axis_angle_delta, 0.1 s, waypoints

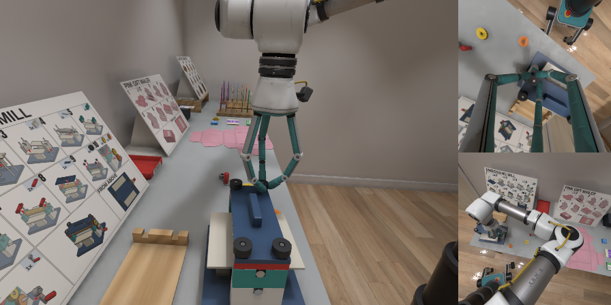R 414 -223 135, -1 0 -100, 30 96 0, 16, tips 0 -15 198, 12 2 198, -5 16 198. Base. Camera 633 127 364, -34 -86 -38, -93 35 5

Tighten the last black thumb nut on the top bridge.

position: 0.3 0.0 0.1; rotation: 0.13 -0.32 -0.94 0.9; gripper: 2.0; thumb: 0.1 2.1 -0.8; index: -3.1 0.6 -1.1; middle: 1.2 -3.7 -1.3
base: 0.0 0.0 0.0
